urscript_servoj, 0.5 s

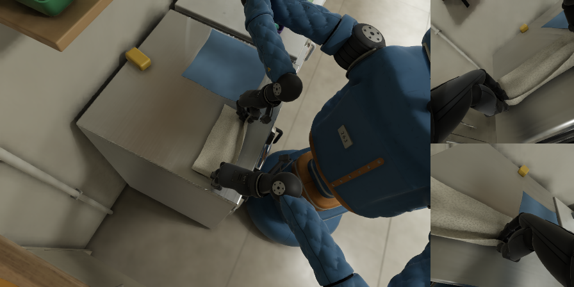R joints 110 50 -100 140 80 -104 147, 392 -221 877, -13 20 -97, 51 -83 -24, 0, tips 17 43 121, 25 59 125, 6 59 125, -13 52 121. L joints 102 21 -99 108 -133 54 -116, 539 -55 876, 13 -11 -99, -75 63 -17, 0, tips 15 -37 124, 24 -53 126, 6 -54 126, -13 -48 121. Torso joints 249. Camera 694 107 1618, -21 -34 -92, -94 32 9
servoj([1.9135, 0.8689, -1.7373, 2.4494, 1.3880, -1.8068, 2.5730]) # right
rq_move(255) # right
set_thumb([0.017, 0.043, 0.121]) # right
set_index([0.025, 0.059, 0.125]) # right
set_middle([0.006, 0.059, 0.125]) # right
set_ring([-0.013, 0.052, 0.121]) # right
servoj([1.7764, 0.3643, -1.7228, 1.8898, -2.3209, 0.9441, -2.0229]) # left
rq_move(254) # left
set_thumb([0.015, -0.037, 0.124]) # left
set_index([0.024, -0.053, 0.126]) # left
set_middle([0.006, -0.054, 0.126]) # left
set_ring([-0.013, -0.048, 0.121]) # left
set_torso([0.249])

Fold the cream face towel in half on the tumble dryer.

servoj([1.9084, 0.8502, -1.7351, 2.4561, 1.3950, -1.8098, 2.5986]) # right
set_thumb([0.017, 0.036, 0.122]) # right
set_index([0.025, 0.060, 0.124]) # right
set_middle([0.006, 0.061, 0.124]) # right
set_ring([-0.014, 0.062, 0.121]) # right
servoj([1.7770, 0.3789, -1.7236, 1.9162, -2.3250, 0.9535, -2.0149]) # left
rq_move(255) # left
set_thumb([0.017, -0.040, 0.122]) # left
set_index([0.025, -0.058, 0.126]) # left
set_middle([0.006, -0.058, 0.124]) # left
set_ring([-0.014, -0.058, 0.121]) # left
